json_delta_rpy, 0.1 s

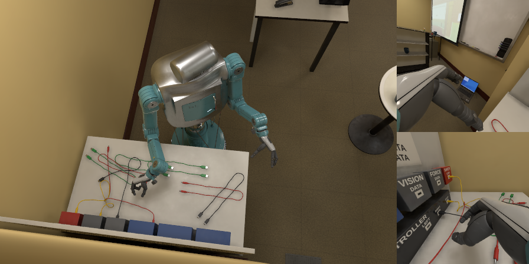R 411 -498 107, 59 -42 -69, -58 -81 -1, 17, tips 15 24 125, 15 69 126, 7 43 74. L 530 197 192, 53 -62 -58, -76 -65 0, 96, tips 15 12 123, 21 -106 124, 4 -106 125. Base. Camera 861 -245 1781, -37 11 -92, 39 92 -4

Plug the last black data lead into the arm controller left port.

{"base": {"forward": 2.8, "left": 5.0, "turn_left": 0.0}}
